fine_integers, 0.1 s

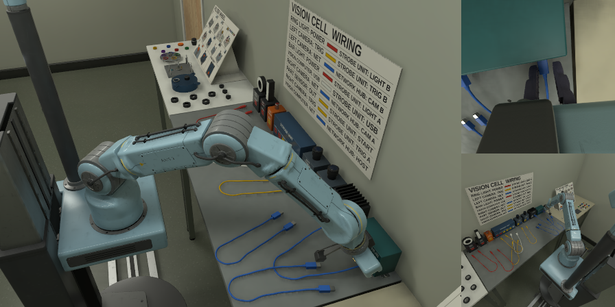R 661 -357 45, 46 0 -89, 0 -100 0, 22. Base. Camera 164 -847 863, 22 76 -61, 96 -29 -1
66064,-35744,4546,30470,-4,7450,2176,0,0,0

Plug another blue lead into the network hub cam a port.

65569,-35673,5646,30466,1,7449,2176,0,-2,0
